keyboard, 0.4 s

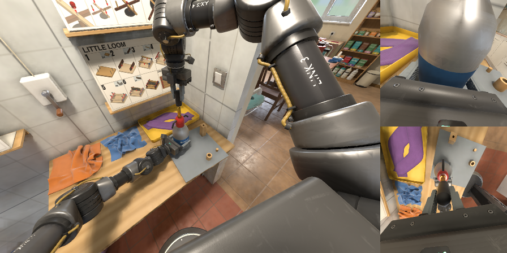R -53 304 498, 0 100 -1, 88 -1 -48, 29. L -47 603 509, 64 17 75, 76 0 -65, 92. Base. Head -22 45. Camera 668, 0 70 71, 100 0 0

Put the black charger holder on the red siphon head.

R> a2 f2 x6 L> x12
